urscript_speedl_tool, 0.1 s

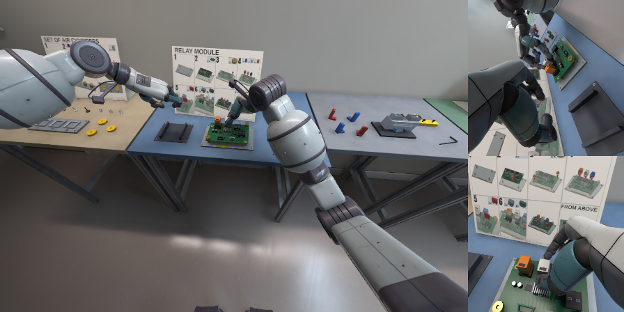R -20 418 552, -54 84 2, 17 9 98, 21, tips 22 29 153, 24 86 155, 9 55 83. L -262 359 562, 8 87 49, -100 6 5, 17, tips 25 -32 133, 25 -85 135, 9 -54 92. Base. Camera 494, 0 77 64, 100 0 0

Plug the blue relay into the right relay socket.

speedl(in_tool([0.000, 0.000, 0.000, 0.00, 0.00, 0.00]), a=5) # right
rq_move(209) # right
set_thumb([0.000, 0.000, 0.000]) # right
set_index([0.000, 0.000, 0.000]) # right
set_middle([0.000, -0.005, 0.032]) # right
speedl(in_tool([0.000, 0.000, 0.000, 0.00, 0.00, 0.00]), a=5) # left
rq_move(218) # left
set_thumb([0.000, 0.000, 0.000]) # left
set_index([0.000, 0.000, 0.000]) # left
set_middle([0.000, 0.000, 0.000]) # left
set_base([0.000, 0.000, 0.00])
